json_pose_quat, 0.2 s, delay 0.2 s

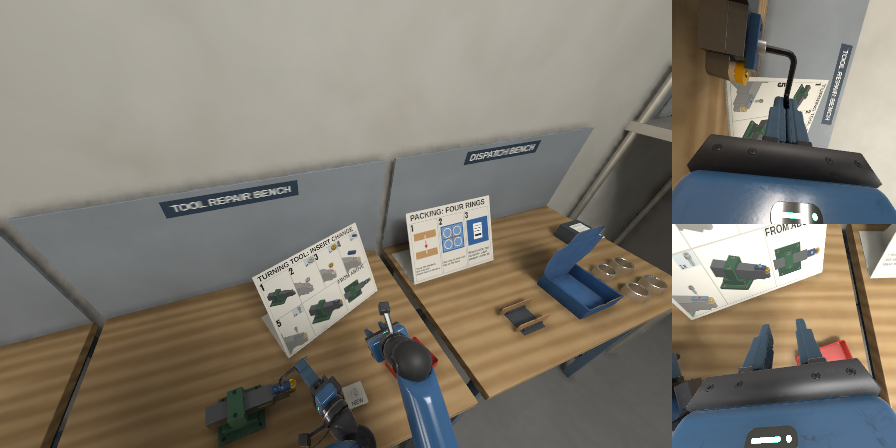R 504 -90 177, 67 20 -72, 44 -88 17, 34. L 424 112 118, 72 69 -1, 1 1 100, 6. Base. Camera 117 4 860, 79 4 -62, 5 -100 0
{"right": {"position": [0.504, -0.090, 0.177], "rotation": [0.007, -0.894, -0.242, -0.376], "gripper": 0.034}, "left": {"position": [0.424, 0.112, 0.118], "rotation": [0.278, 0.278, 0.655, 0.645], "gripper": 0.006}, "base": [0.000, 0.000, 0.000]}

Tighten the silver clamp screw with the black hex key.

{"right": {"position": [0.504, -0.090, 0.178]}, "left": {"position": [0.424, 0.112, 0.115], "rotation": [0.277, 0.278, 0.655, 0.646], "gripper": 0.000}}
